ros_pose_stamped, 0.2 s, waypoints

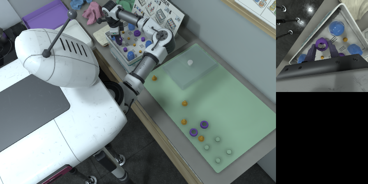R 512 457 201, 1 1 -100, 56 83 1, 41. Base. Camera 175 -487 1261, 19 47 -86, 83 -55 -12
pose: {position: {x: 0.5117, y: 0.4566, z: 0.2010}, orientation: {x: 0.291, y: 0.957, z: 0.004, w: 0.003}}
gripper: {position: 0.0406}
base: {forward: 0.0000, left: 0.0000, turn_left: 0.000}

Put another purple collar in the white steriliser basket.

pose: {position: {x: 0.5129, y: 0.4574, z: 0.1830}, orientation: {x: 0.291, y: 0.957, z: 0.003, w: -0.001}}
gripper: {position: 0.0311}
base: {forward: -0.0001, left: 0.0000, turn_left: 0.000}
